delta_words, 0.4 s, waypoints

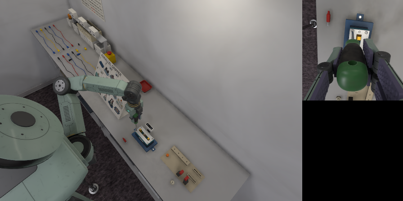R -64 862 509, 0 100 -1, 68 0 74, 30. Base. Camera 1094, 2 81 59, 100 -3 0

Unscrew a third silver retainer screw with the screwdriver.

R right 1 up 9 near 1 close 30 B500500500
